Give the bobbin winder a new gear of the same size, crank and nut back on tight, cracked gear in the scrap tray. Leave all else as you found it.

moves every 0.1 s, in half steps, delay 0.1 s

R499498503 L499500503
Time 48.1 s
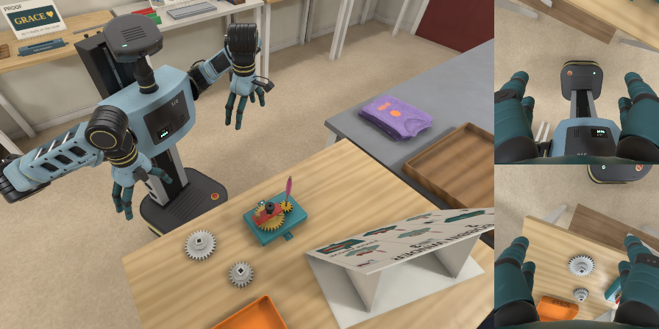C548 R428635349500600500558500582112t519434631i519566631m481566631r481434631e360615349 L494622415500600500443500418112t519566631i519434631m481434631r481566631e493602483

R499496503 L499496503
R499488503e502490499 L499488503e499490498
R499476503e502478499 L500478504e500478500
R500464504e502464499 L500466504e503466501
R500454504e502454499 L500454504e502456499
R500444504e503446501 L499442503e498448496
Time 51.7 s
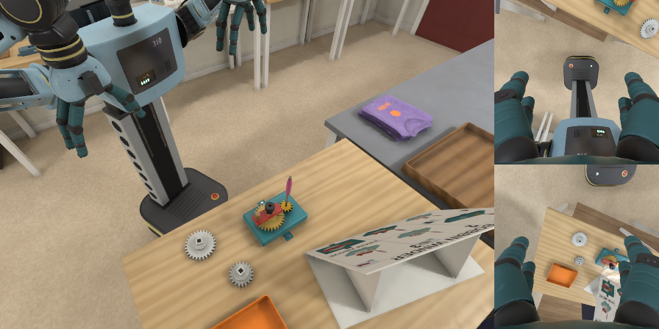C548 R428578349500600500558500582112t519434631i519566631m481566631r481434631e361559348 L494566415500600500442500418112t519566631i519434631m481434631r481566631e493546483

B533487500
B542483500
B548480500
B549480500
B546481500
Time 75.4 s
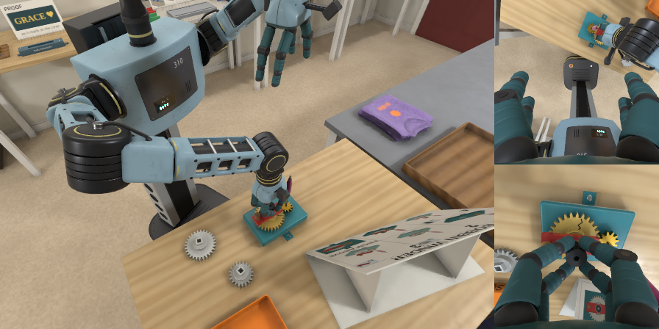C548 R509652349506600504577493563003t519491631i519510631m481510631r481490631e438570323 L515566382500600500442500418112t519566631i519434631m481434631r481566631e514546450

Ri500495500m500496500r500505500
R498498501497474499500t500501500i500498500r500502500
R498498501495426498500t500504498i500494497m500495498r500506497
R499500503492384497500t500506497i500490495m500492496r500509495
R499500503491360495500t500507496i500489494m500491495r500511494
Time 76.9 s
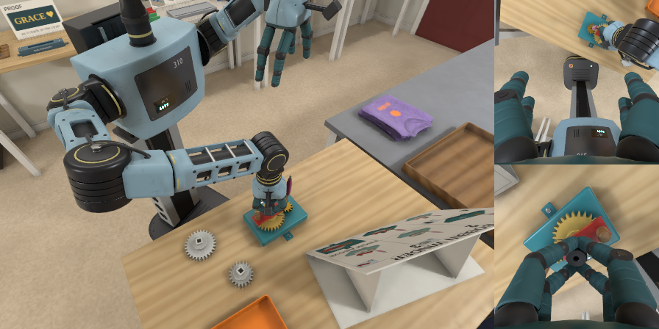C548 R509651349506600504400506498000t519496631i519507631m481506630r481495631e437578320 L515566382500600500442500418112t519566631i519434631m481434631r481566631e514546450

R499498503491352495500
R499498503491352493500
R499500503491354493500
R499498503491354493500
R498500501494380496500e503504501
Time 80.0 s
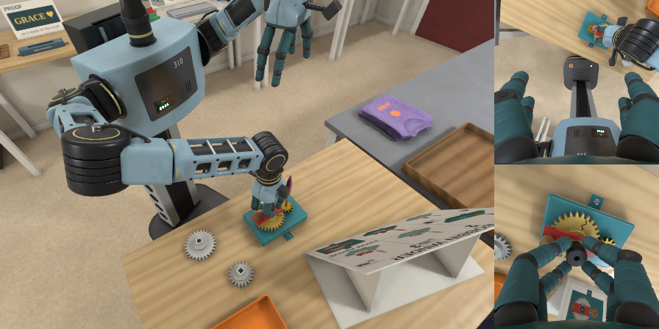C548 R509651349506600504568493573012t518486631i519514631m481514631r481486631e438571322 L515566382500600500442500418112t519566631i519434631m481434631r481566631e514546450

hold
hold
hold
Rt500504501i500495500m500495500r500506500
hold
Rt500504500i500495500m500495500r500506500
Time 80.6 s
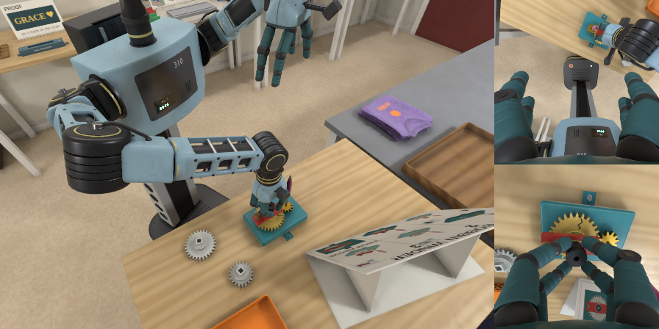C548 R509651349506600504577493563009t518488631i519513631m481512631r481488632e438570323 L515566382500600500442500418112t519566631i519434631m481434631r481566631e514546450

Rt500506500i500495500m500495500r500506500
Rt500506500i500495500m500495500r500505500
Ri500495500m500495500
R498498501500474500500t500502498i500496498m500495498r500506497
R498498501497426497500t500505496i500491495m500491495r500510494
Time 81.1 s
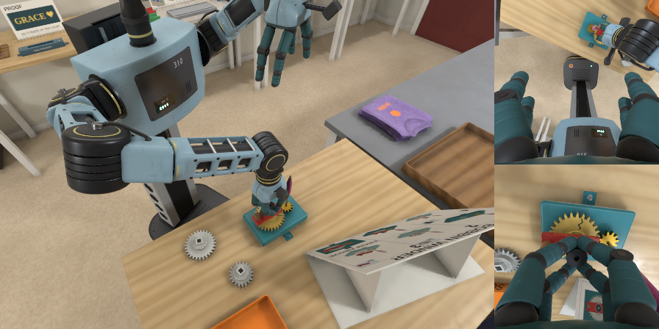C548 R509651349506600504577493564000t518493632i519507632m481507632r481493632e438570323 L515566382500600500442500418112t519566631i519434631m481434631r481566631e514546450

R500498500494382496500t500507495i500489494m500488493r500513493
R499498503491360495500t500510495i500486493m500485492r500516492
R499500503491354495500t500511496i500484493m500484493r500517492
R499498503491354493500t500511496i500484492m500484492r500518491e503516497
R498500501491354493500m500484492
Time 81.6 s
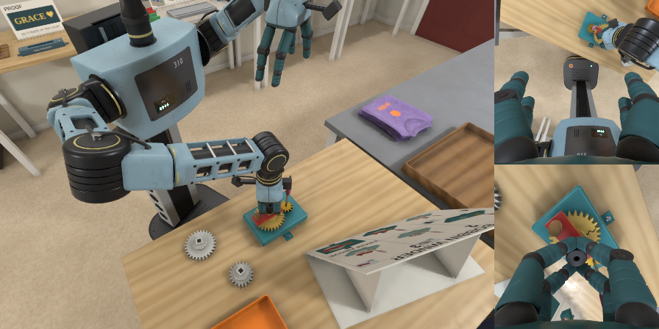C548 R509651349506600504497496600000t518495630i519506631m481505631r481494631e437574321 L515566382500600500442500418112t519566631i519434631m481434631r481566631e514546450

R499498503491352493500
R499500503491352495500
R499500503491352495500
R498500501491354495500e502510499
R499500503491354493500
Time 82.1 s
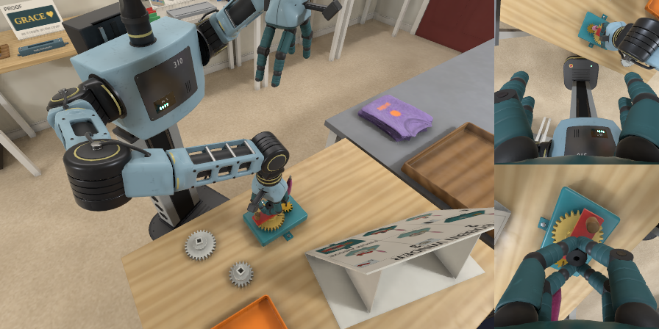C548 R509651349505600504409503541000t518495631i519506631m481505631r481494631e437577320 L515566382500600500442500418112t519566631i519434631m481434631r481566631e514546450

R499498503491354493500
R499498503491352493500
R499498503491352495500
R499500503491352495500
R499500503491352495500e503506501
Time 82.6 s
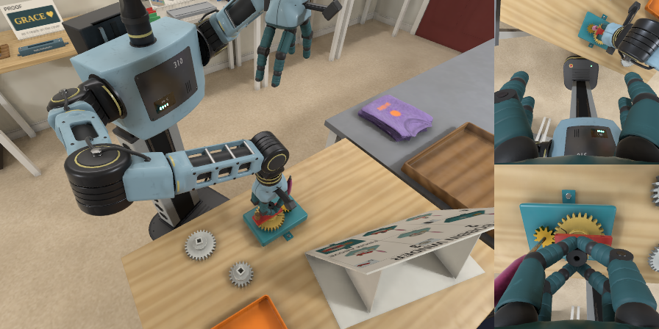C548 R509651349505600504424507436000t518495631i519506631m481505631r481495631e437580319 L515566381500600500442500418112t519566631i519434631m481434631r481566631e514546450

R498498501491352493500
R498498501493380494500
R498498501497428497500
hold
Rt500509496i500486493m500486493r500516493
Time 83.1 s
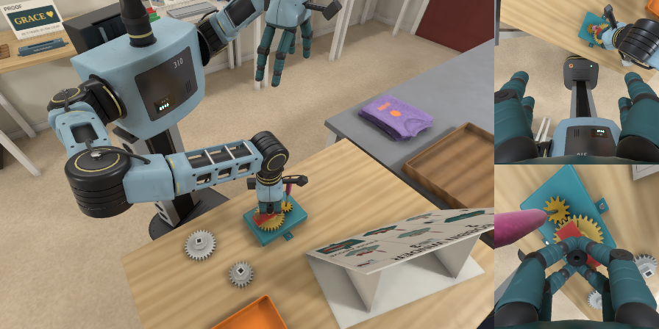C548 R509651349506600504500504400000t518495631i519506631m481505631r481495631e436581319 L515566382500600500442500418112t519566631i519434631m481434631r481566631e514546450

Rt500507497i500488495m500489495r500513494
hold
R498498501502526499500t500506497i500490495m500490495r500511494
R498496501504574500500t500500498i500496497m500497497r500504497
R498494501508616503500t500493500i500505499m500505500r500495499
R498494501510640504500t500492500i500508500m500508500r500492500
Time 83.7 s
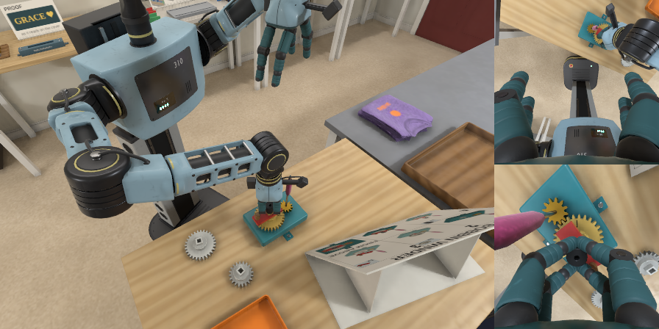C548 R509651349506600504485505401000t518494631i519506631m481506631r481494631e436581319 L515566382500600500442500418112t519566631i519434631m481434631r481566631e514546450

R499494503510646504500t500493501e502484504
R499496503510648504500r500494501
R499498503509646507500r500497500
R498500501509646507500
R498498501509646507500
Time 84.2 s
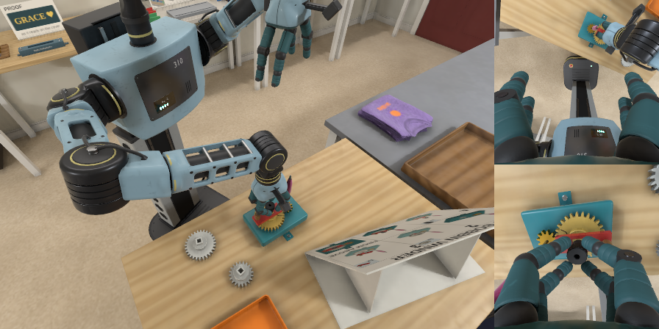C548 R509650349507600505406508468012t518486631i519514631m481514631r481486631e436578319 L515566382500600500442500418112t519566631i519434631m481434631r481566631e514546450

R498498501511648506500
R499498503511648506500e505486507
R499500503511646506500
R499498503509646507500
R498500501509646507500
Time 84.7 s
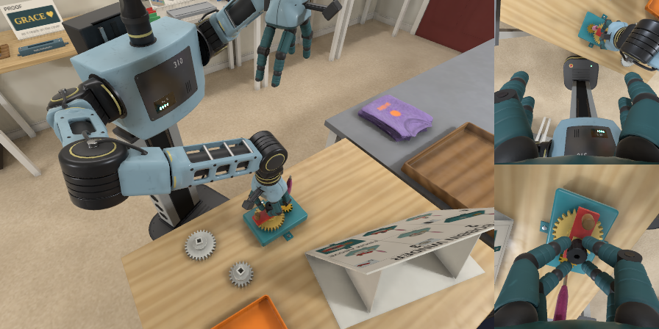C548 R509650349507600505430502571012t518486631i519514631m481514631r481486631e436575320 L515566382500600500442500418112t519566631i519434631m481434631r481566631e514546450

R498500501509646507500
R498500501509648507500
R498502501509648507500e509484511
R498504501509648507500
R499504503507620506500
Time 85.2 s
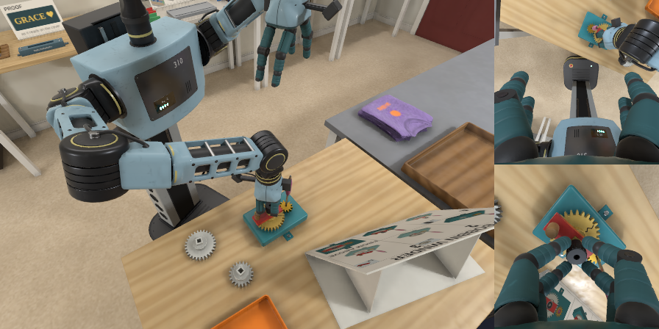C548 R509651349507600504533494594012t518486631i519514631m481514631r481486631e437573321 L515566382500600500442500418112t519566631i519434631m481434631r481566631e514546450

R499502503504572505500
hold
hold
hold
hold
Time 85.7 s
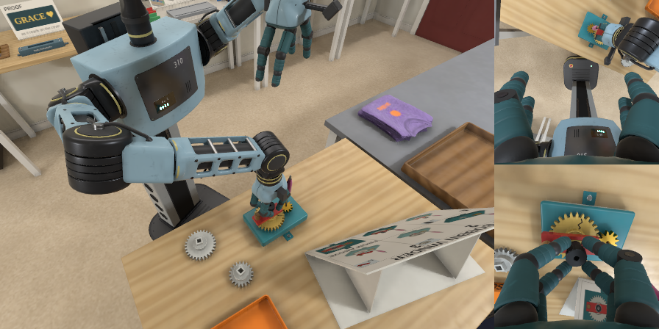C548 R509651349505600504577493563012t518486631i519514631m481514631r481486631e438571323 L515566382500600500442500418112t519566631i519434631m481434631r481566631e514546450

Rt500506500i500495500m500495500r500505500
hold
Rt500506500m500495500
Rt500506500i500495500m500495500r500505500
Ri500495500m500495500r500505500
Ri500495500m500495500
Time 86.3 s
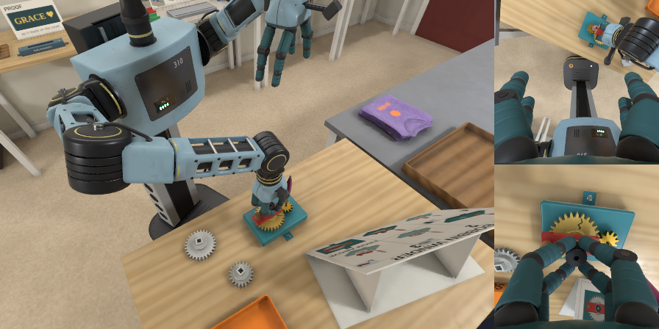C548 R509651349505600504577493563001t518493631i519509631m481509631r481491631e438571323 L515566382500600500442500418112t519566631i519434631m481434631r481566631e514546450

R498498501499474498500t500504499i500497499m500497499r500503499
R498498501496426495500t500507497i500491496m500491496r500508496
R498500501493384494500t500508497
R499500503491362495500t500508497i500490496m500491496r500510496
R498500501490354496500t500508496i500488494m500490495r500511495
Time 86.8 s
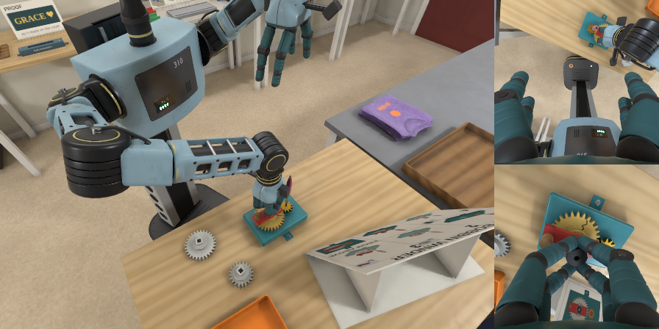C548 R509651349506600504550493586000t519496631i519508631m481506631r481493631e437572322 L515566382500600500442500418112t519566631i519434631m481434631r481566631e514546450

R499498503491352495500t500509495i500486493m500488494r500513494e501514497
R499498503491352495500t500510495i500485492m500487493r500514493
R499498503491354495500i500484492m500486493r500515493
R498498501491354493500t500510494i500482491m500485492r500516491
R498498501491352493500
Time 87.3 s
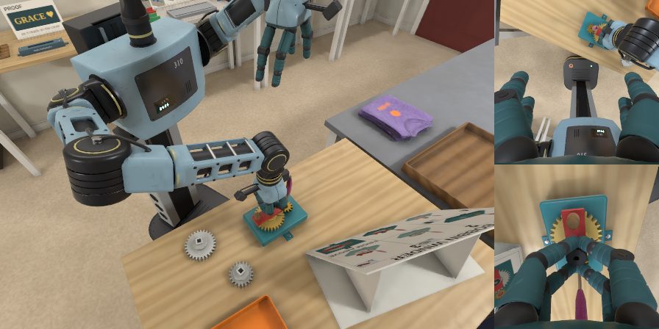C548 R509651349505600504445500583000t519497631i519508631m481505630r481494631e437576320 L515566382500600500442500418112t519566631i519434631m481434631r481566631e514546449

R498498501491352493500r500516492
R499498503491352495500e502510499
R499498503491354495500
R499498503491354495500
R499498503491352493500
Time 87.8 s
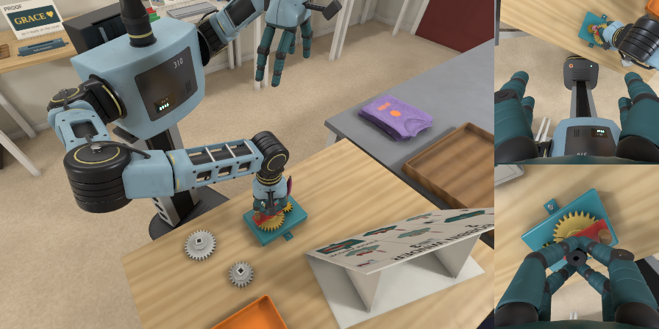C548 R509651349505600504401506486000t519497630i519507631m481505630r481494631e437578320 L515566382500600500442500418112t519566631i519434631m481434631r481566631e514546450

R498500501491352493500
R498500501491352495500e499510498
R498498501491354495500
R498500501494380496500
R498500501497428497500
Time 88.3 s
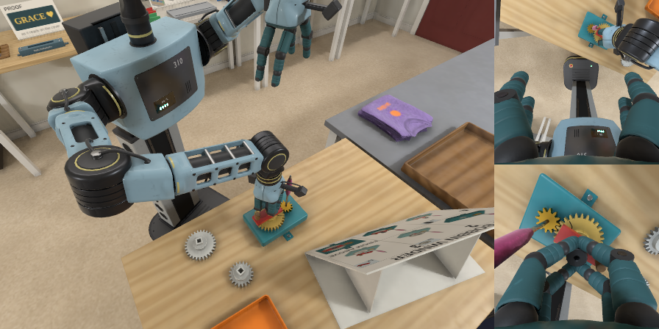C548 R509651349506600504469505405000t519497630i519507631m481505630r481494631e436581319 L515566382500600500442500418112t519566631i519434631m481434631r481566631e514546450

hold
R501498502499492498500t500509496i500485493m500487494r500514494
Rt500507497i500487494m500490495r500511495
hold
Rm500489494r500512494
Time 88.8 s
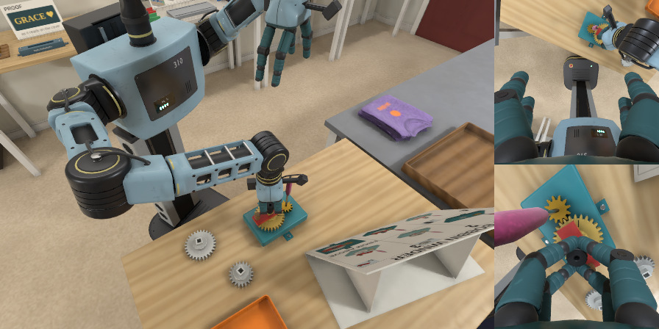C548 R509651349506600504501504400000t519496631i519507631m481505630r481494631e436581319 L515566382500600500442500418112t519566631i519434631m481434631r481566631e514546450

R498498501503528501500t499506497i500488495m500490496r500511495
R498496501505574502500t499500498i500496497m500498498r500503497
R498494501508618503500t500493500i500504499m500506500r500495499e498488501
R498494501510640502500t500491500i500507500m500508500r500492500
R499494503510646504500
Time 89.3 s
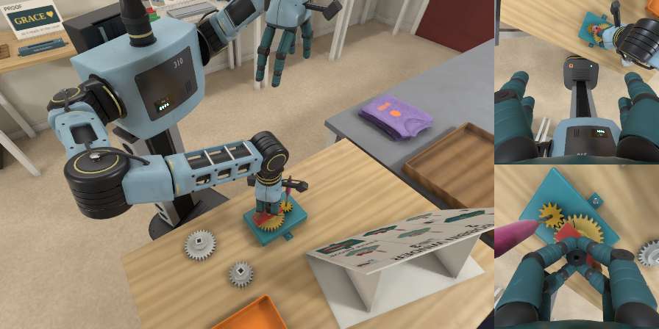C548 R509651349506600504466506406000t518493630i519507630m481507631r481493630e436581319 L516566382500600500442500418112t519566631i519434631m481434631r481566631e514546450

R497496503511646506500m500505501
R499498503509646507500e504490505
R498500501509646507500m500501500
R498500501509646507500
R498498501511648506500e505484507
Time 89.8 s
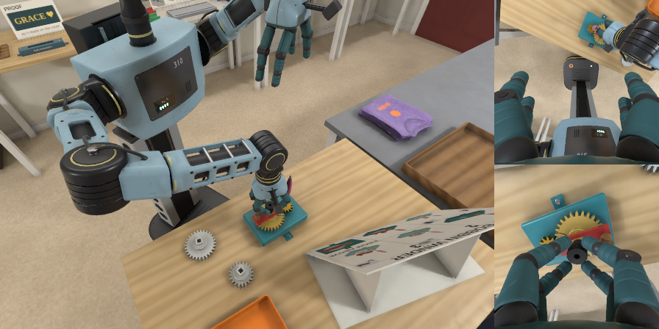C548 R509650349507600505401508489012t519486631i519514631m481514631r481486631e436578319 L515566382500600500442500418112t519566631i519434631m481434631r481566631e514546450

R499498503511648506500
R498498501509648507500
R498498501509646507500
R498500501509646507500
R499500503511646506500
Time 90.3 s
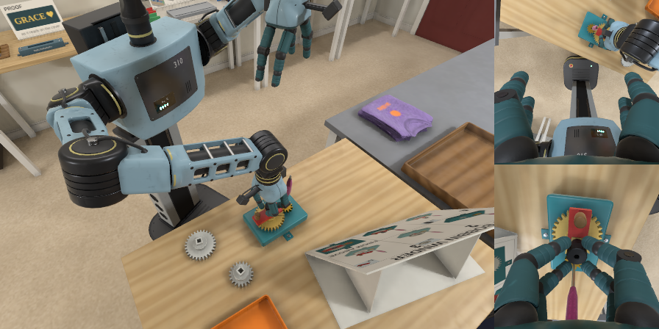C548 R509650349507600504447500585012t519486631i519514631m481514631r481486631e436575320 L515566382500600500442500418112t519566631i519434631m481434631r481566631e514546450

R499500503509646507500
R498502501509646507500e509484511
R498504501508648508500
R498504501507622506500
R499502503504574505500
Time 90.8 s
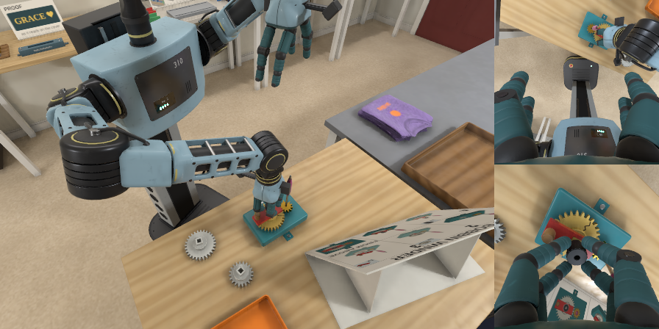C548 R509651349506600504553493584012t519486631i519514631m481514631r481486631e437572322 L515566382500600500442500418112t519566631i519434631m481434631r481566631e514546450

hold
hold
hold
hold
Rt500505500i500495500m500495500r500504500
hold
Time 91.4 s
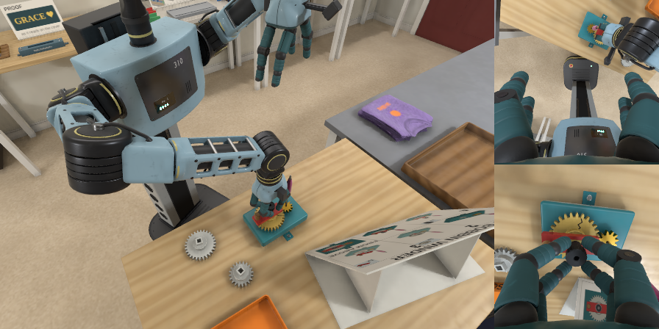C548 R509651349505600504577493563012t519486631i519514631m481514631r481486631e438571323 L515566382500600500442500418112t519566631i519434631m481434631r481566631e514546450

Ri500495500r500504500
Rt500505500i500495500m500495500r500505500
Rt500505500i500495500m500495500
Rt500505500i500495500m500495500r500505500
R498498501499474498500t500502500i500498500m500498500r500503500
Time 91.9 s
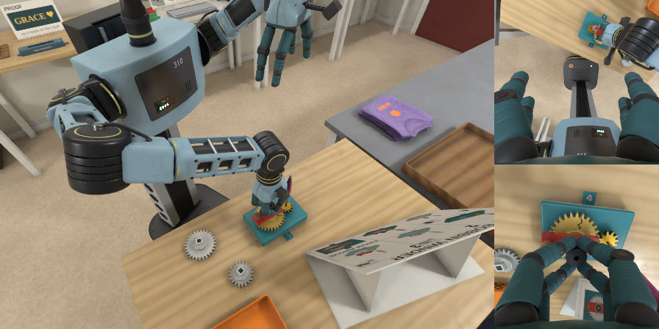C548 R509651349505600504577493563000t519493631i519507631m481507631r481491631e438571323 L515566382500600500442500418112t519566631i519434631m481434631r481566631e514546450

R498500501496426495500t500504498i500493497m500494497r500506497
R498500501493382494500t500510496i500485493m500486494r500514494
R498500501491360495500t500512494i500481490m500483491r500518491
R498498501490354496500
R498498501491354495500r500516492e501512497
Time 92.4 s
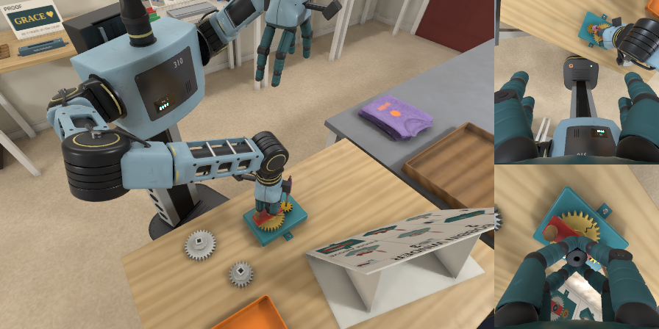C548 R509651349506600504519495598000t519496631i519506632m481505631r481494631e437573321 L515566382500600500442500418112t519566631i519434631m481434631r481566631e514546450

R498498501491352495500
R499498503491352495500
R499498503491352493500
R498498501491354493500
R498500501491354493500
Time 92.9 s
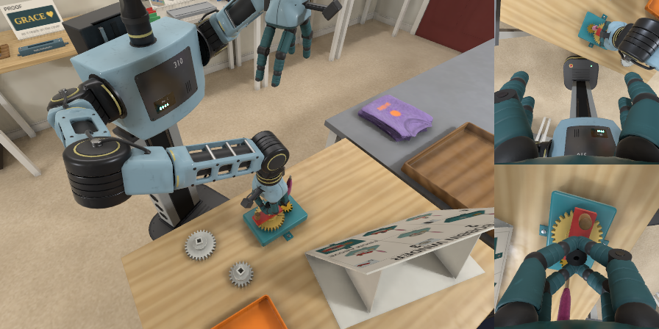C548 R509651349506600504420502560000t519497630i519505631m481503630r481495631e437576320 L515566382500600500442500418112t519566631i519434631m481434631r481566631e514546450

R499500503491354495500
R499500503491352495500e502510499
R498498501491352495500
R498500501491352495500
R499500503491354495500
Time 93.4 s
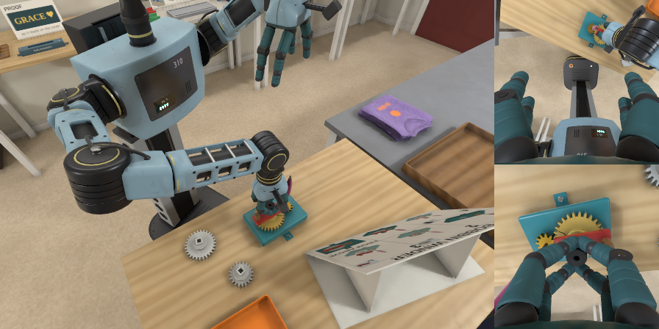C548 R509651349506600504411507454000t519497630i519507632m481503630r481493631e437579319 L515566382500600500442500418112t519566631i519434631m481434631r481566631e514546450

R499500503491354495500
R499498503491352493500e502510499
R498498501493378494500
R498498501497426497500
hold
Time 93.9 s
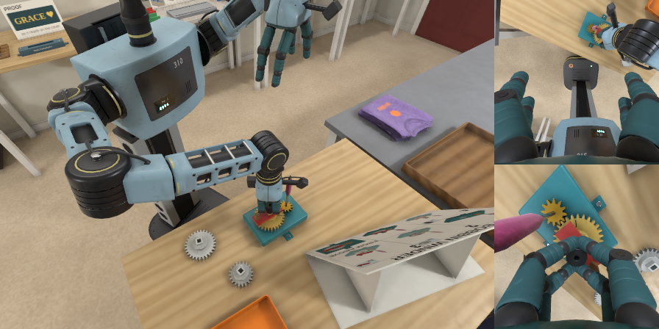C548 R509651349506600503494504400000t519497630i519507632m481503630r481493631e436581319 L515566382500600500442500418112t519566631i519434631m481434631r481566631e514546450

hold
hold
hold
R499498503503550501500t499507496i500484491m500488493r500515492
R498496501507600501500t499500499i500493496m500497498r500506496e498488501
R498494501510636502500t499493500i500503498m500507500r500497499
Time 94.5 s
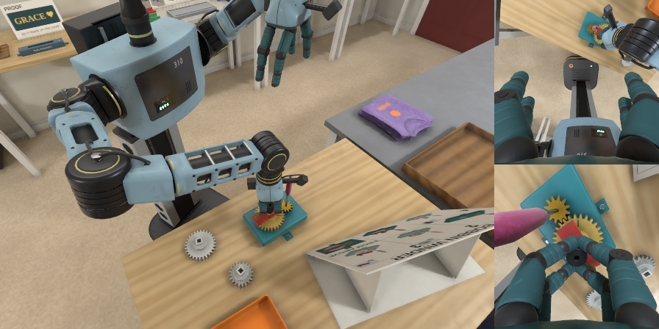C548 R509651349505600504495504400000t519496630i519507632m481504630r481493631e436581319 L515566382500600500442500418112t519566631i519434631m481434631r481566631e514546450

R498492501510644502500t500491501i500507500m500511502r500490501
R499494503510646504500t500490501i500512501m500511501r500489502
R499496503511648506500t500493501i500510502m500507501r500491502
R499498503511648506500t500498500i500504500m500503500r500496500
R498498501509646507500r500499500
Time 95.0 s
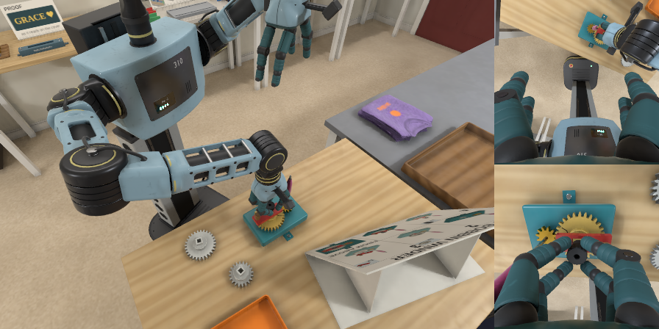C548 R509650349507600505410509457012t519486631i519514631m481514631r481486631e436579319 L515566382500600500442500418112t519566631i519434631m481434631r481566631e514546450

R498500501509646507500i500499500r500501500e505486507
R498500501509646507500
R499498503511648506500
R499498503511648506500
R498498501511646506500
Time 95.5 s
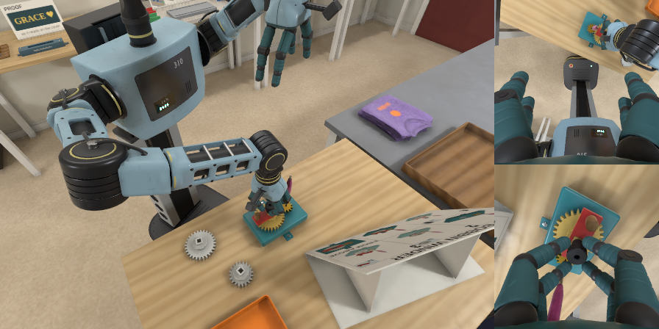C548 R509650349507600504422503563013t519485631i519515631m481514631r481486631e436576319 L515566382500600500442500418112t519566631i519434631m481434631r481566631e514546449

R498500501509646507500e506484508
R498500501509646507500
R499502503509648507500
R499504503509648507500
R498504501509638507500
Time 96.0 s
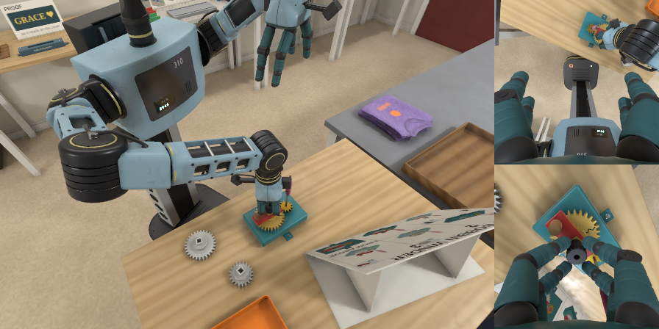C548 R509650349507600504522495597013t519485631i519514631m481514631r481486631e437573321 L515566382500600500442500418112t519566631i519434631m481434631r481566631e514546449

R498502501507596506500
R498500501503550503500
hold
hold
hold
